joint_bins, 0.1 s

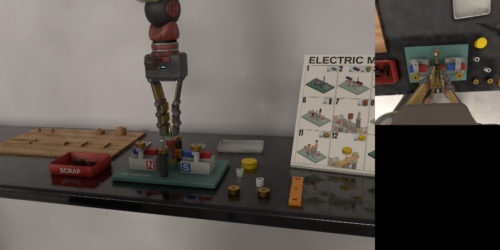R joints 50 30 33 77 0 40 -33, 439 -485 120, 0 0 -100, -28 -96 0, 14. Torso joints 397. Camera -516 -565 376, 97 4 -26, 3 -100 -5

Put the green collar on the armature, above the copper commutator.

128 128 128 128 128 127 128 19 128
